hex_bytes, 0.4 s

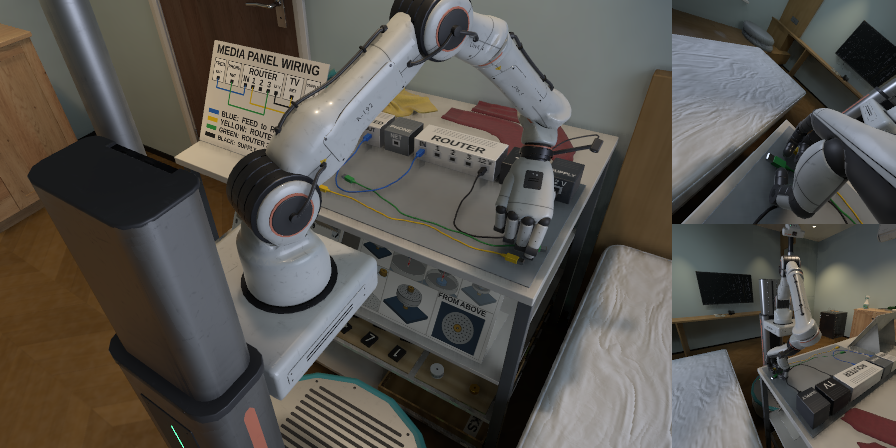R 359 788 811, -1 100 -5, -36 -5 -93, 10, tips 24 44 155, 25 89 157, 9 61 105, -14 57 94, -31 56 84. Base. Camera 797, -5 65 76, 100 8 0

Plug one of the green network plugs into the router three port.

8007F2849800800800F018018237FC8017E17FF800800800800800800800800800800800800
